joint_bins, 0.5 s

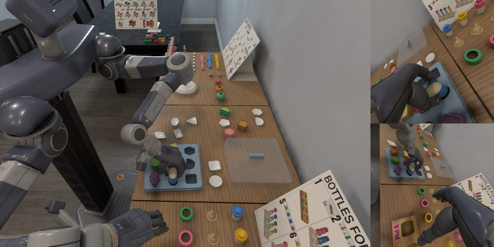R joints 85 81 -63 93 111 -93 -47, 400 -361 212, 0 0 -100, 50 86 0, 96, tips 15 -12 123, 21 106 124, 4 106 125, -13 107 122, -28 104 102. L joints -9 94 -108 97 61 -91 125, 402 -71 61, 0 0 -100, -96 -26 0, 28, tips 16 -25 125, 24 -68 125, 6 -69 125, -10 -43 56, -22 -42 51. Torso joints 477. Camera 564 -514 759, -17 71 -68, 97 22 -2

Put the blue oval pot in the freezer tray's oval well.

128 128 128 128 128 128 128 255 128 128 128 128 128 128 128 128 128 128 128 128 128 128 128 125 124 126 126 125 126 135 36 128 128 128 128 128 128 128 128 128 128 128 128 128 128 128 128
